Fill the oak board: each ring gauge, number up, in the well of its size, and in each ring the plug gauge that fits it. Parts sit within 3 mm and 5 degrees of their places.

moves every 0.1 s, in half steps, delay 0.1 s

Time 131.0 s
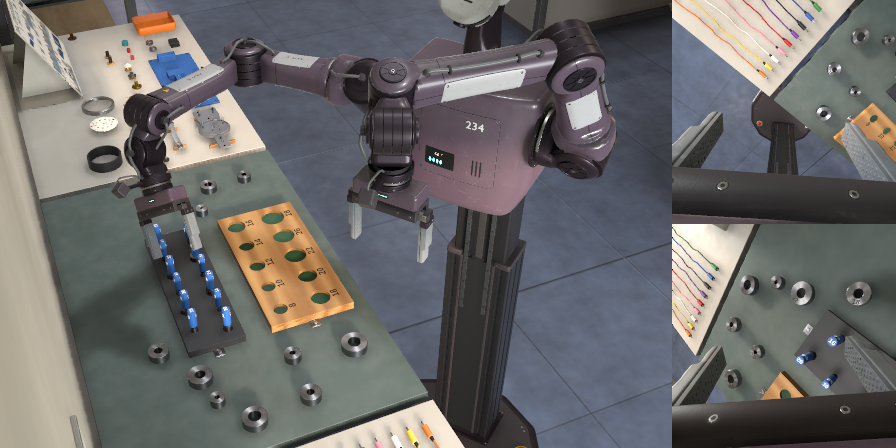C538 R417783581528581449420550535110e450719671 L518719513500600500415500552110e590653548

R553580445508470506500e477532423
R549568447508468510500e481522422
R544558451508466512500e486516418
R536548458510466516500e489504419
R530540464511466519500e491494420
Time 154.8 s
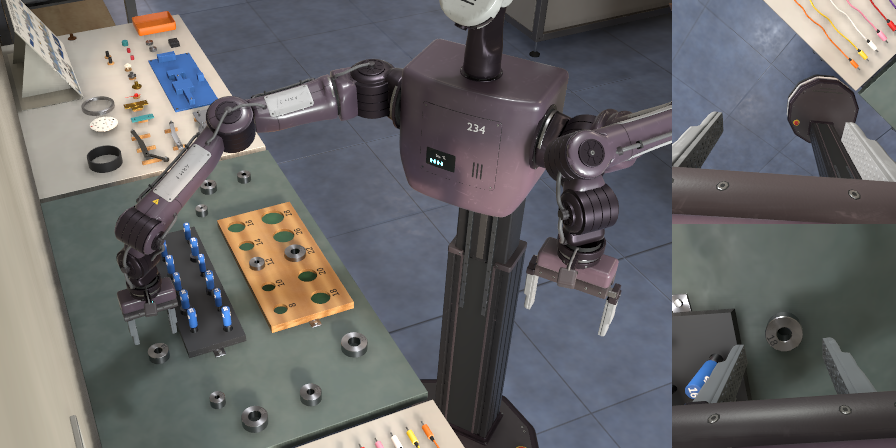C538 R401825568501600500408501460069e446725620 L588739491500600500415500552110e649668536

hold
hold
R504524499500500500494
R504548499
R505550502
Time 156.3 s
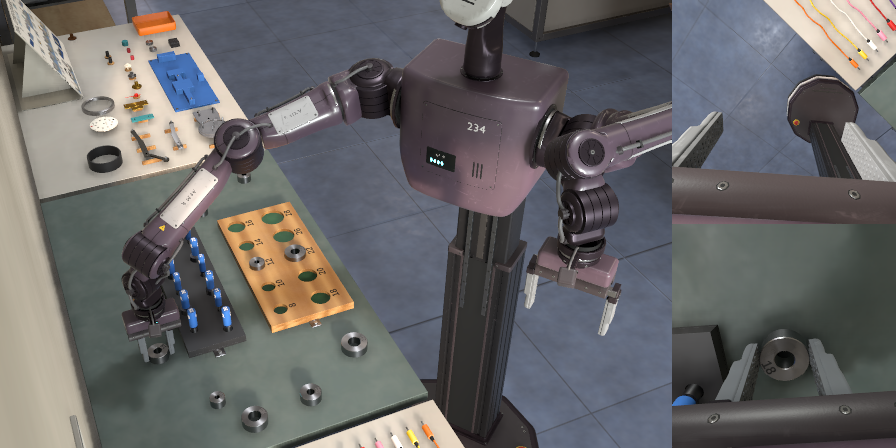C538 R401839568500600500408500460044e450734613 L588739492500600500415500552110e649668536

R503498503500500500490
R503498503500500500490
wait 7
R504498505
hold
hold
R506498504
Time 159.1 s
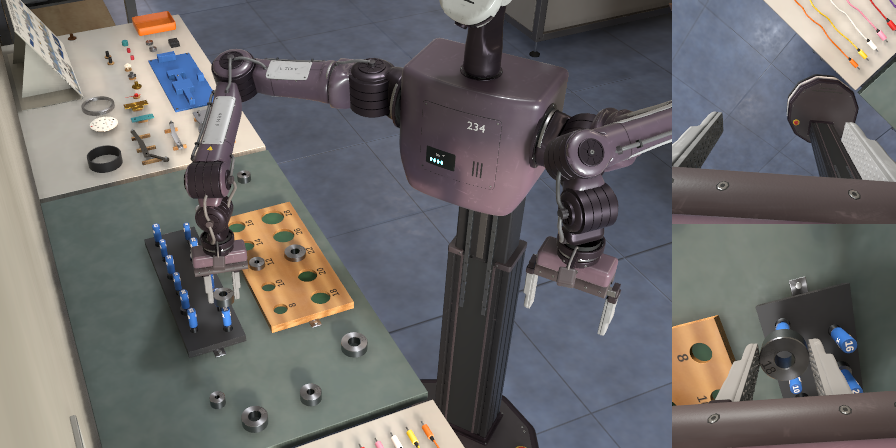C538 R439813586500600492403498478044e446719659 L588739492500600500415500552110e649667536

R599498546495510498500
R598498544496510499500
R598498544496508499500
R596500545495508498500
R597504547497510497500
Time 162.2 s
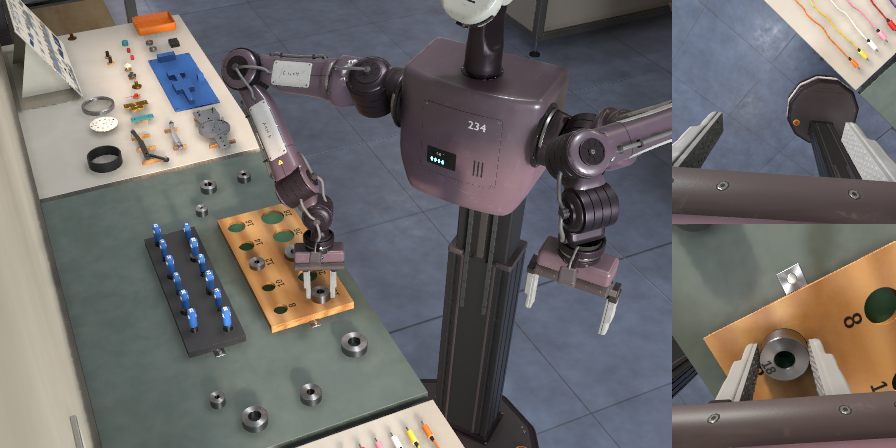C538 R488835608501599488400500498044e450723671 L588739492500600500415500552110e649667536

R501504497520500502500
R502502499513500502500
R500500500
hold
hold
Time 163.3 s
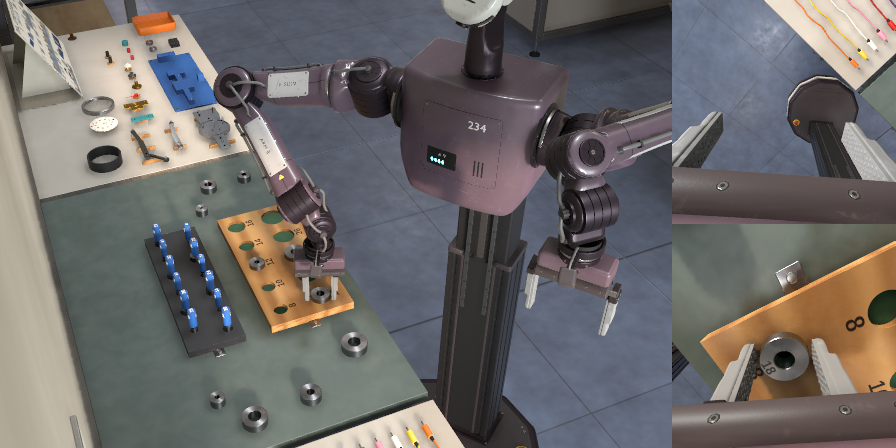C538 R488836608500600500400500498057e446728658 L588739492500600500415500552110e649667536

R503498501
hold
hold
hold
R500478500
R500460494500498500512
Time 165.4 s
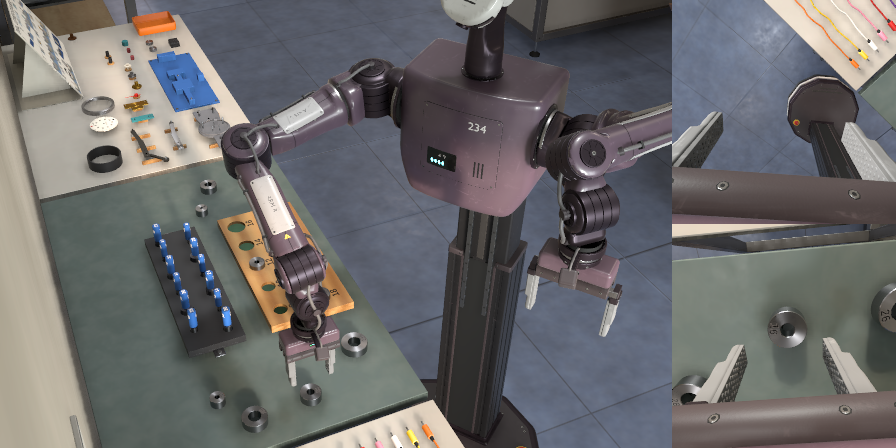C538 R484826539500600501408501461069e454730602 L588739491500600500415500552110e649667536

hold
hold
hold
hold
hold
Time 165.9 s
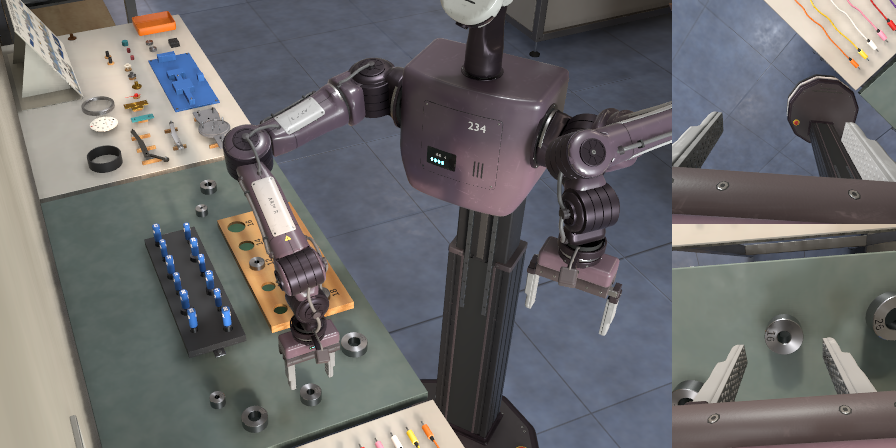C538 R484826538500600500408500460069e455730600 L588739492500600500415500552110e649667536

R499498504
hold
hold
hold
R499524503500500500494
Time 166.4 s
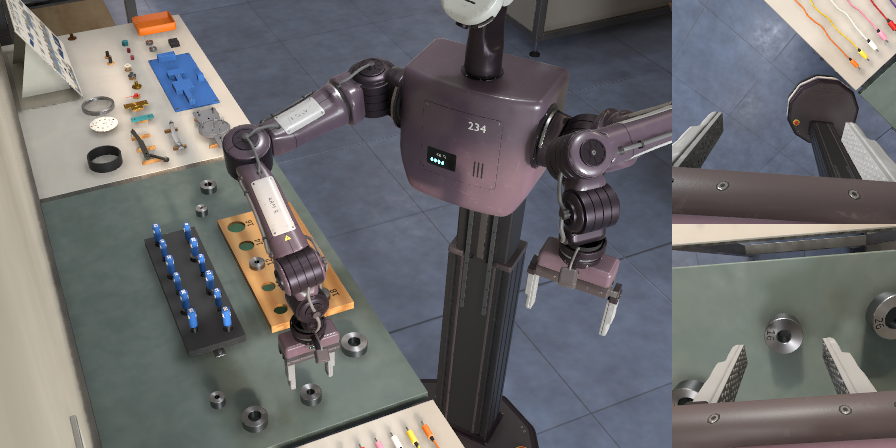C538 R483826538500600500408500460069e455730600 L588739492500600500415500552110e649667536

R501550502
R501552504
R501540504
R499526504
R499514504
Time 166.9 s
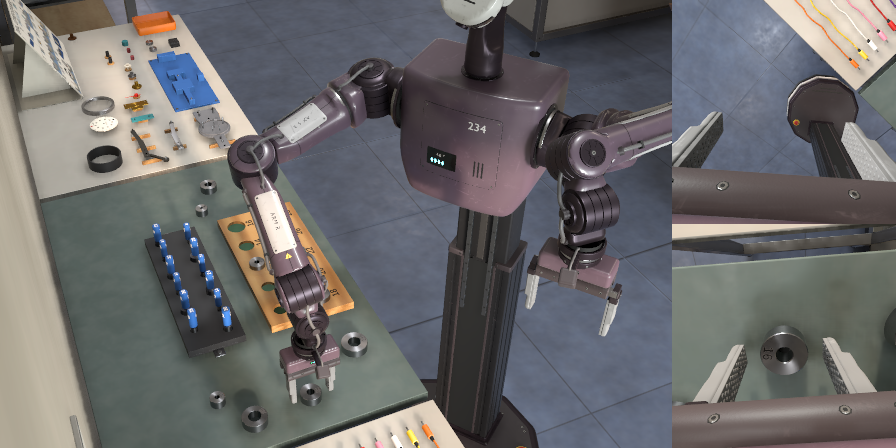C538 R484837538500600500408500460069e457735599 L588739491500600500415500552110e649667536

R499506503
hold
R501498502500500500488
R501498502500500500460
R501498502500500500460
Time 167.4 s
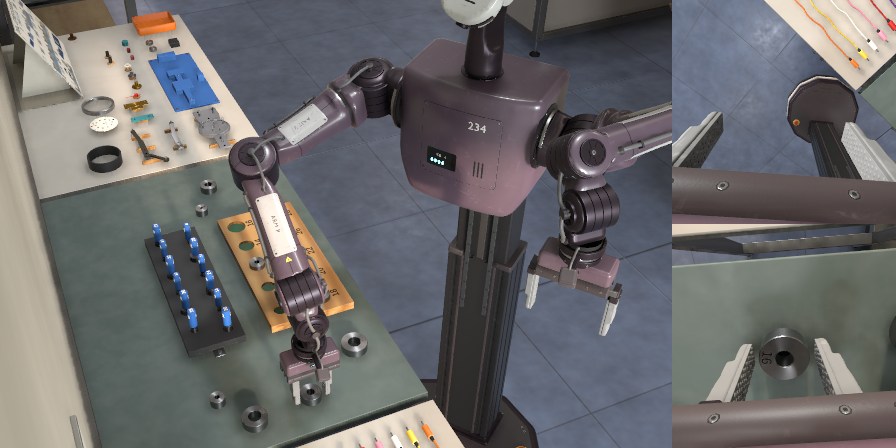C538 R484839538500600500408500460048e458736599 L588739492500600500415500552110e649667536

R501498502500500500460
R501498502500500500490
R501498502500500500490
R499498503500500500490
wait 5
R500476506
R495456517498498501500
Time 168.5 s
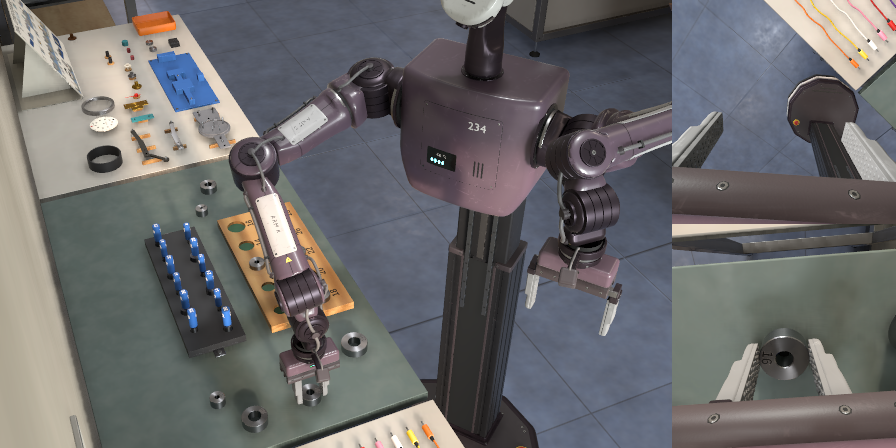C538 R483838538500600501408500460044e458736599 L588739492500600500415500552110e649667536

R484448544497498499500e466466542
R474452577497496497500
R466470597497496497500
R462488602497496499500
R462496604497496499500
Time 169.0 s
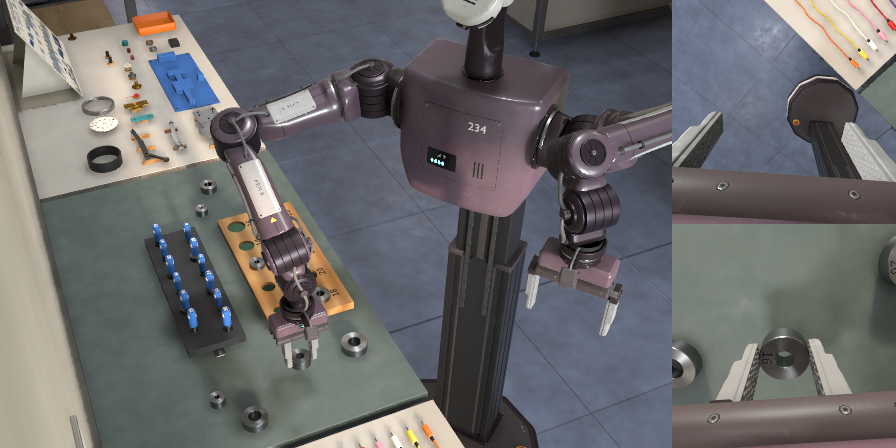C538 R477828555501600497409500458044e448729615 L588739492500600500415500552110e649668536

R464498604497496497500
R464500604497496497500
R463500606497496499500
R463498606497496499500
R464498604497496499500
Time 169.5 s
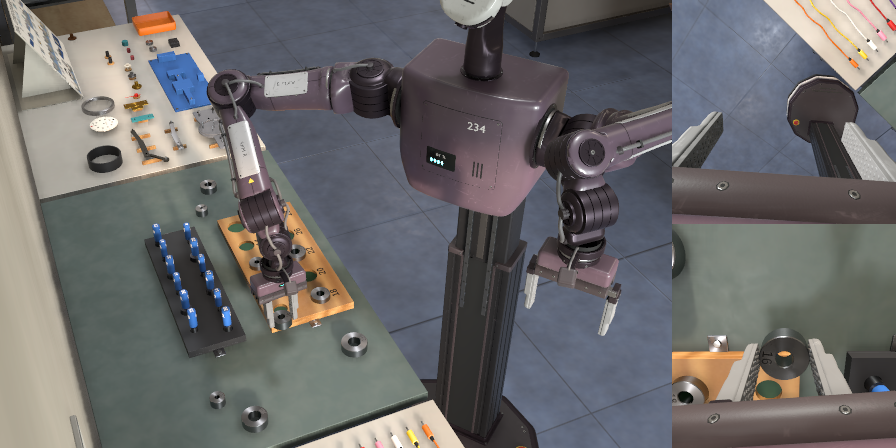C538 R466828584503600494411500454044e444725648 L588739492500600500415500552110e649667536

R464498604497496499500
R464498604497496499500
R464498604497496499500
R464498604497496499500
R464498604497496499500e555476578
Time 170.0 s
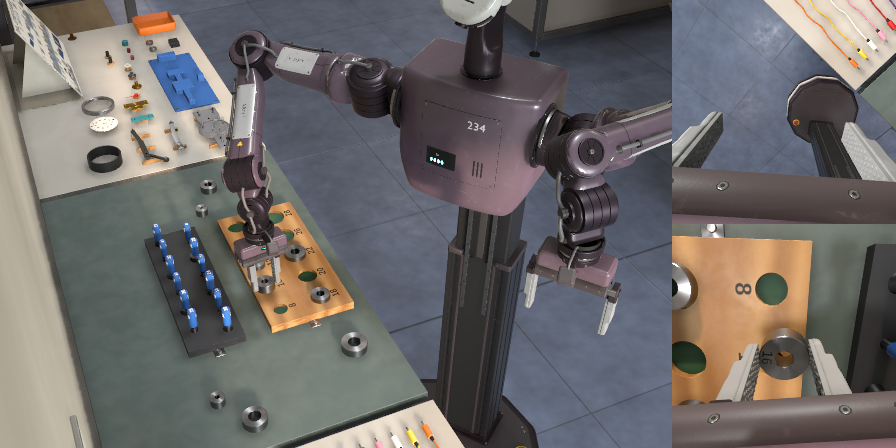C538 R456828613505600492413500450044e454718679 L588739492500600500415500552110e649667536

R464498604497496499500e557480567
R466498601497496499500e553478554
R467498605497496499500e549476542
R464498604497498499500e544478535
R464496604497496499500e536480525
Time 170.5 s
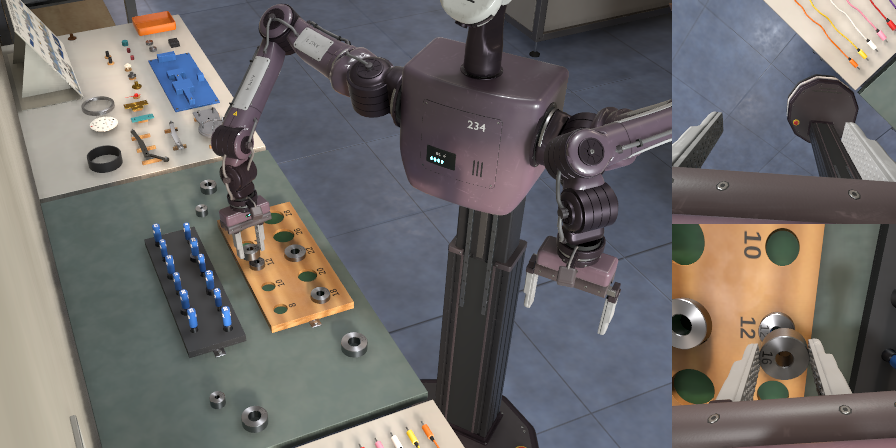C538 R445828642507599489415500447044e470711697 L588739492500600500415500552110e649667535

R464496604497496499500e530484519
R466498601497496499500
R469500593497496499500
R473500579497498499500
R482508553
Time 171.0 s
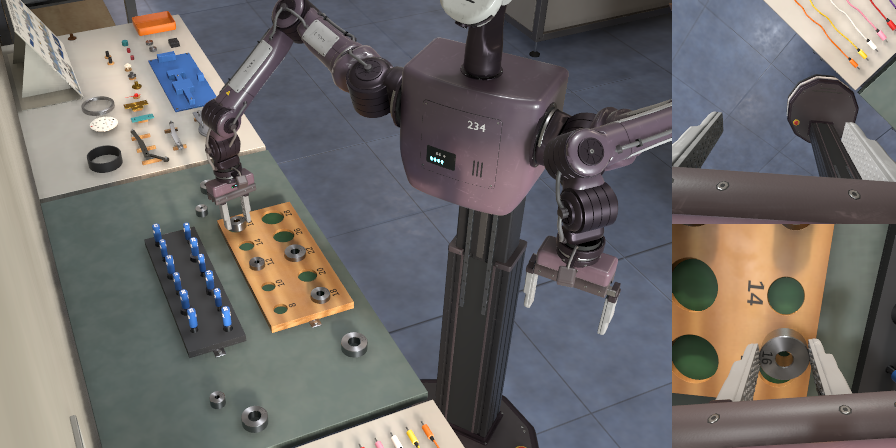C538 R435828669509599486417500444044e477706702 L588739492500600500415500552110e648667535

R493516528500498500500
R499510509
hold
hold
hold
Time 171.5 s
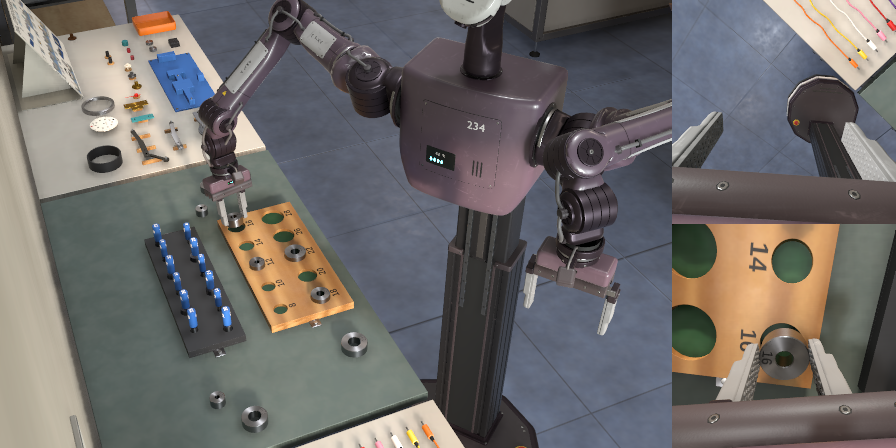C538 R433831675510598486418500443044e476707701 L588739492500600500415500552110e648667535

hold
hold
hold
R504496499
hold
hold
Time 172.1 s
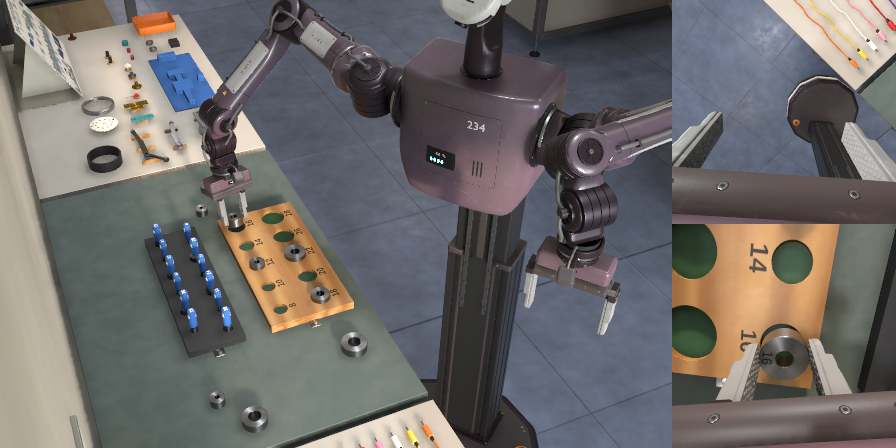C538 R433831675510598486418500443044e476707701 L588739492500600500415500552110e648667535

hold
R508508499
R510516499
R505512502
R500504506
R501502504
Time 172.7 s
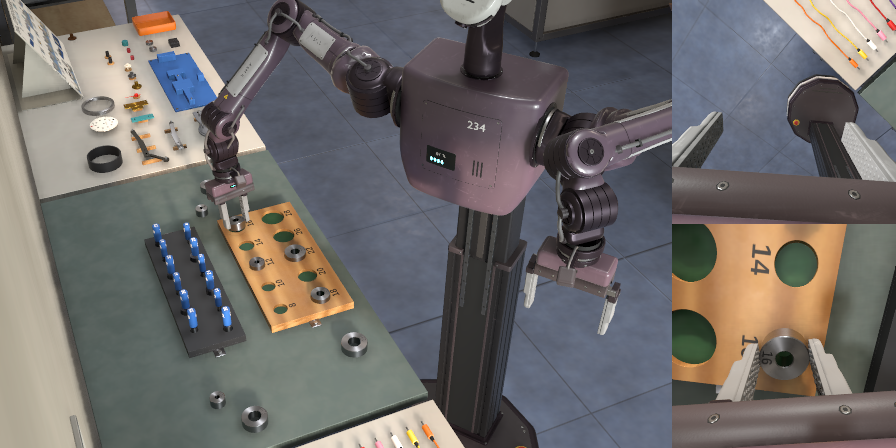C538 R434833675510598486418500443044e475707700 L588739492500600500415500552110e648667535

R503504501
R504504501508500506500
R504502499515500512500e506502504
R504502499517500513500
R506502498517502511500
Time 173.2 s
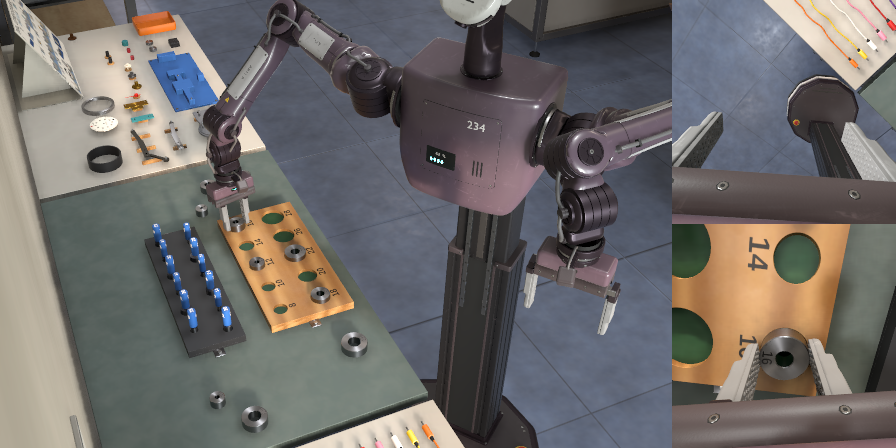C538 R434835675506599492418500443044e475708700 L588739492500600500415500552110e649667535

R504500499511500507500
hold
hold
R504500501500500500513
hold
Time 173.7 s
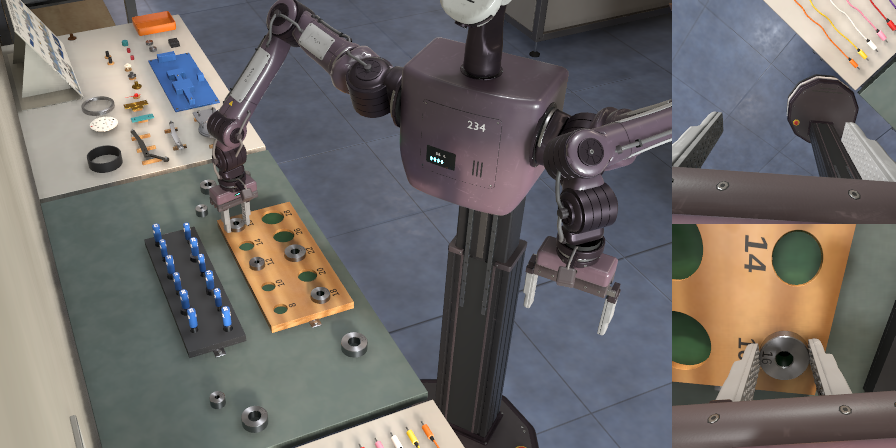C538 R434836675500600500418500443044e475708700 L588739492500600500415500552110e648667535

hold
hold
R502498499
hold
hold
hold
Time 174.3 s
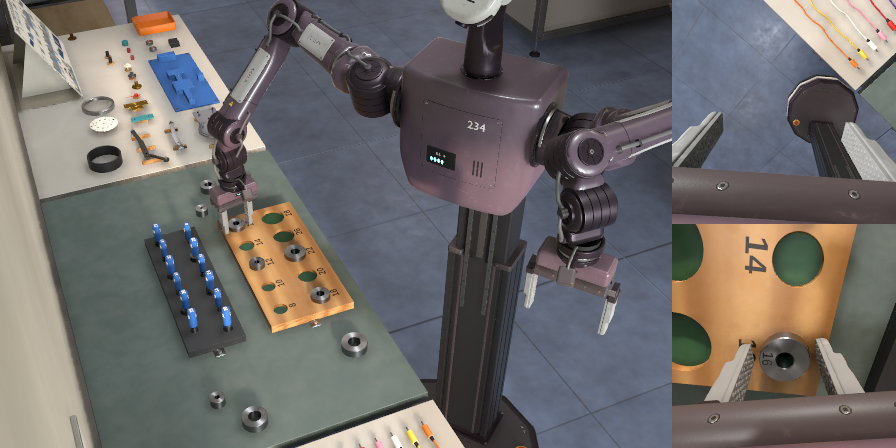C538 R435836674500600500418500443057e474708700 L588739492500600500415500552110e648667535

R503476501
R503452497
R504434475500502500500
R503428448500504500500e519490510
R503444423500504500500e495506498
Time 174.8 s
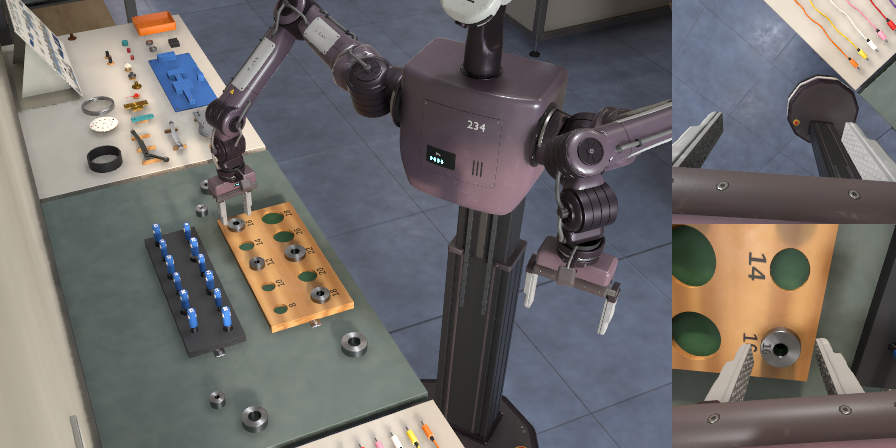C538 R435825670500600500417500444057e478704702 L588739492500600500415500552110e649667535

R502466402500504500500e471516485
R503484393500504500500
R502494391500504500500
R503498393500504500500
R503498393500504500500
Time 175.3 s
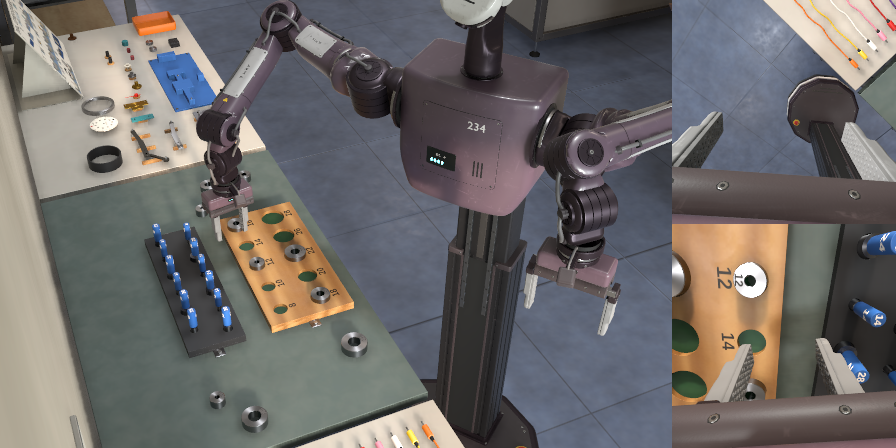C538 R435818643500600500415500448057e470709697 L588739492500600500415500552110e648667536

R505498392498504501500
R505498392498504501500
R503498393500504500500
R503498393500504500500
R503498393500504500500
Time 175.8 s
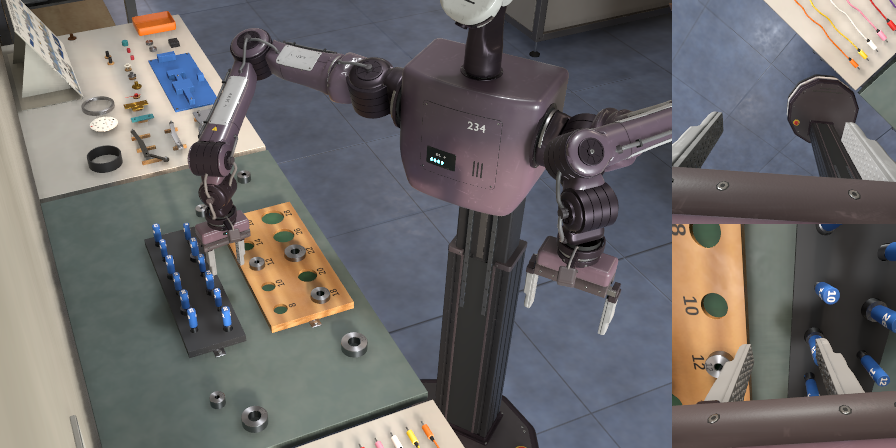C538 R435818612500600500413500451057e454717679 L588739492500600500415500552110e649667536

R505498392500504500500e460522404
R505498392e467516399
R503496393499504503500
R503496393
R503498395500504500500
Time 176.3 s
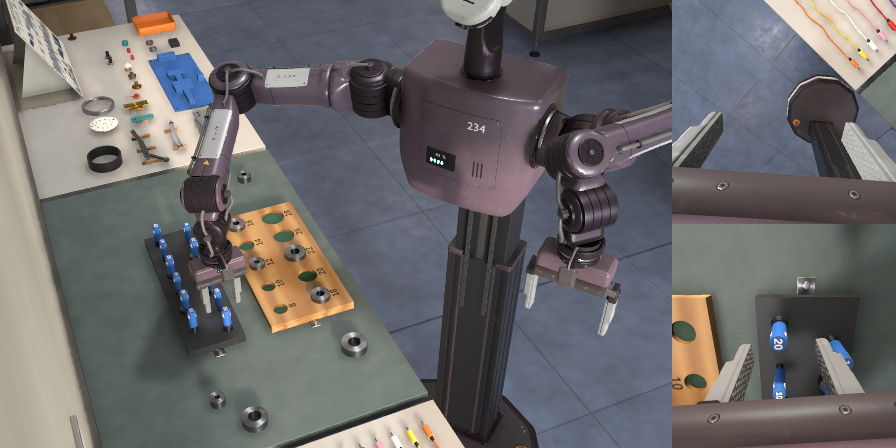C538 R435818582500600500411500454057e444723653 L588739492500600500415500552110e649668536

R505498392500504500500
R505498392500504500500
R503500395498504501500
R502502397498504501500
R502512404
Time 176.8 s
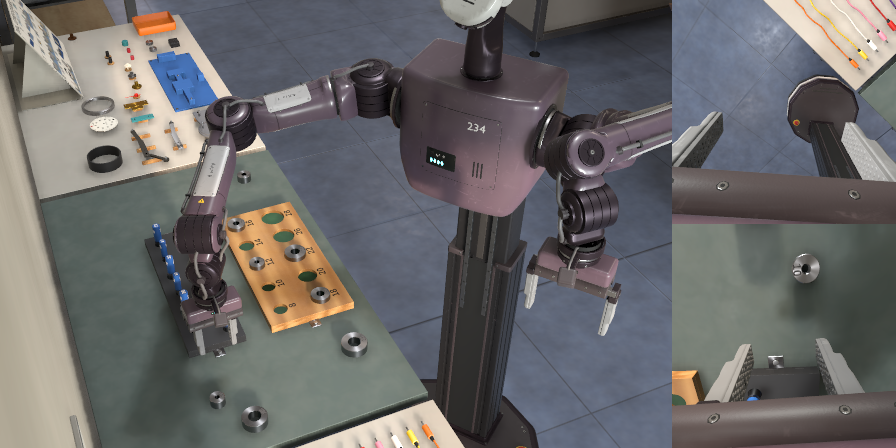C538 R436818551500600500409500458057e445727624 L588739492500600500415500552110e649668536

R504524416501504502500
R503532448
R501532478
R499518496498500501500
R499504504
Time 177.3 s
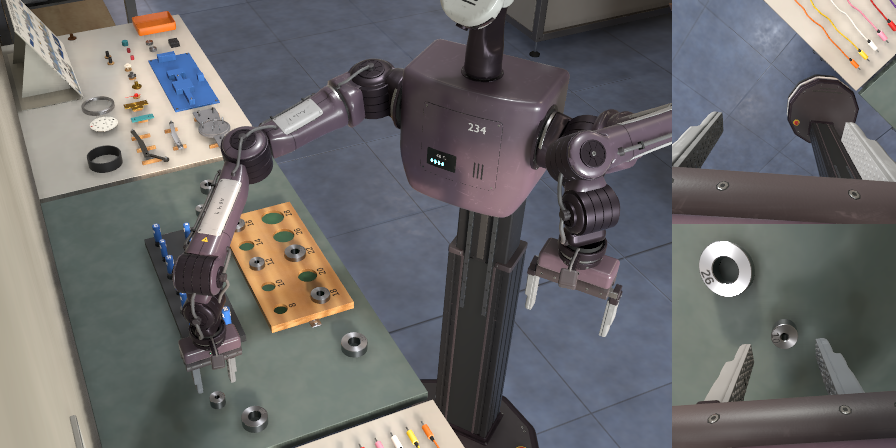C538 R436826534500600501408500460057e455731602 L588739491500600500415500552110e649668536

hold
hold
hold
hold
R503524503500500500493
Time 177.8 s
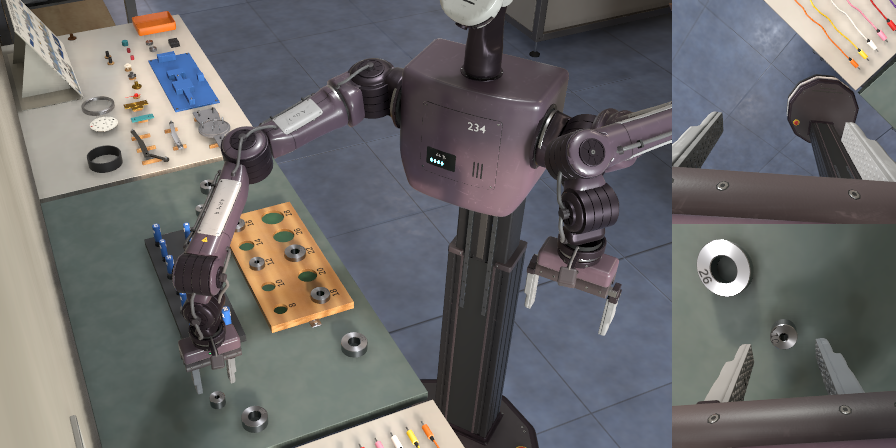C538 R436826535500600500408500460057e455732602 L588739492500600500415500552110e649668536

R501548504
R501552504
R501542504
R503528503498500501488
R501514504
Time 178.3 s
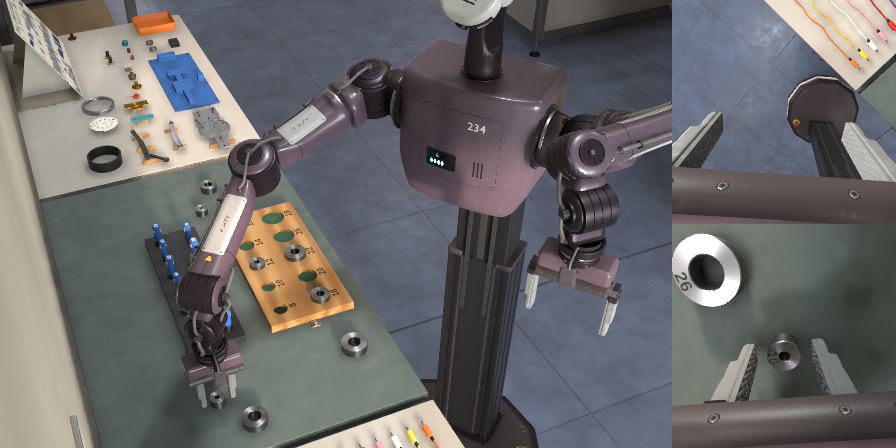C538 R436837535500600500408500460043e458737599 L588739492500600500415500552110e649668536

hold
R501500504
R501498504500500500460
R503498503500500500460
R503498501500500500468
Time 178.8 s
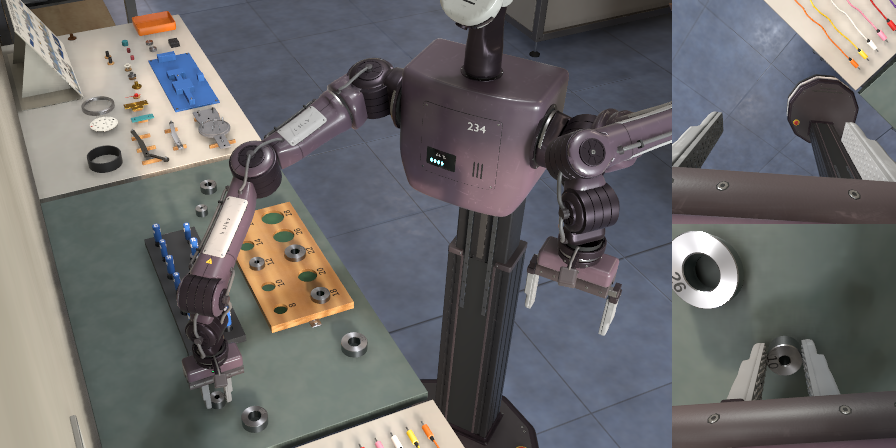C538 R436839535500600500408500460031e459738599 L588739492500600500415500552110e649668536

hold
R501498504
hold
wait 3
R503498508
hold
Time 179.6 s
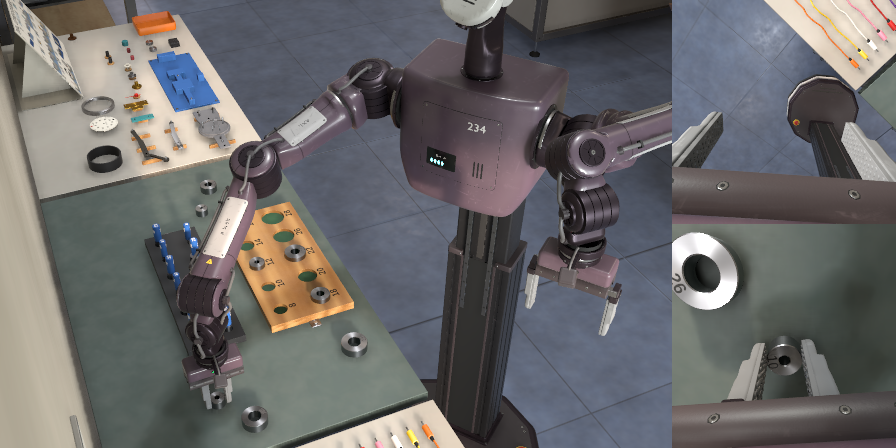C538 R436839535500600500408500460031e459738599 L588739492500600500415500552110e649668536

hold
hold
hold
R502476506e496484499
R503450509
R505428528497500499500
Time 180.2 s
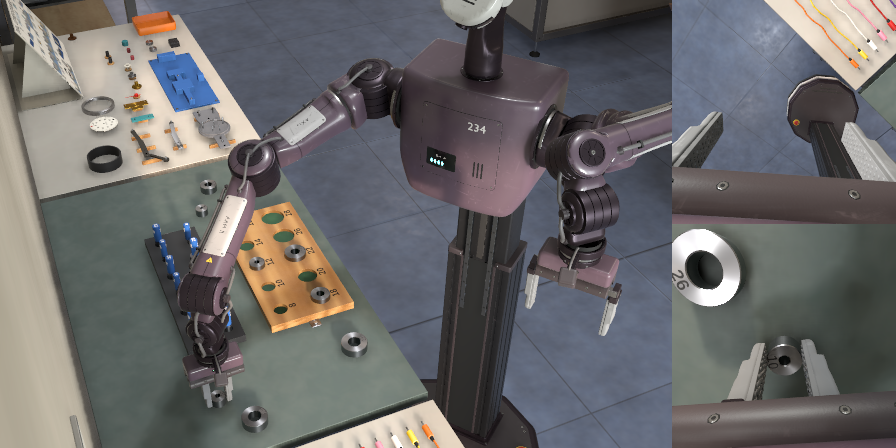C538 R436837535500600500408500460031e457737600 L588739491500600500415500552110e649668536

R514420552495500498500
R521432577494500496500
R525452595494500496500
R526472603495500498500
R526486605497500497500
